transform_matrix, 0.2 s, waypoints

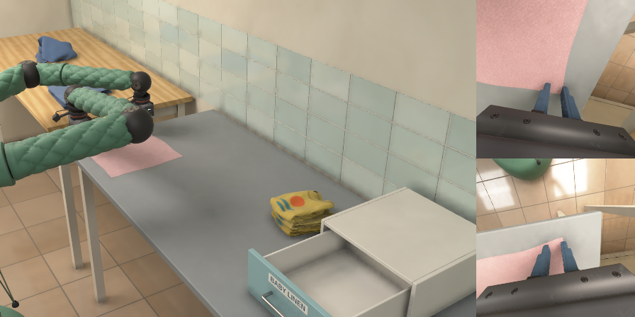R 607 141 19, 0 0 -100, -1 100 0, 22. L 882 142 19, 0 0 -100, -1 100 0, 21. Base. Camera -136 -1909 1020, 53 72 -45, 81 -59 1
right matrix: -1.000 -0.007 0.004 0.607 -0.007 1.000 0.001 0.141 -0.004 0.001 -1.000 0.019; gripper: 0.022
left matrix: -1.000 -0.009 0.003 0.882 -0.009 1.000 -0.001 0.142 -0.003 -0.001 -1.000 0.019; gripper: 0.021
base: 0.000 0.000 0.000

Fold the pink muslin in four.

right matrix: -1.000 -0.007 0.004 0.606 -0.007 1.000 0.001 0.141 -0.004 0.001 -1.000 0.015
left matrix: -1.000 -0.008 0.003 0.883 -0.008 1.000 -0.001 0.140 -0.003 -0.001 -1.000 0.014
